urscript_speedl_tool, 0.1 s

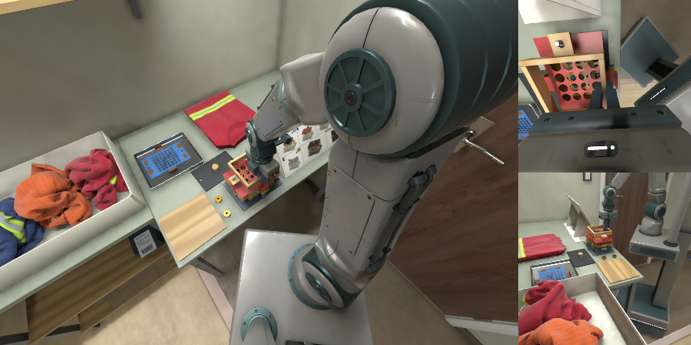R 10 568 344, 0 100 0, 62 0 -79, 7. Base. Head 6 57. Camera 702, 0 84 54, 100 0 0

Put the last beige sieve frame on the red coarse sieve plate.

speedl(in_tool([0.004, 0.003, 0.052, 0.00, 0.00, 0.00]), a=5)
rq_move(254)
set_base([0.000, 0.000, 0.00])
set_head([0.00, 0.00])
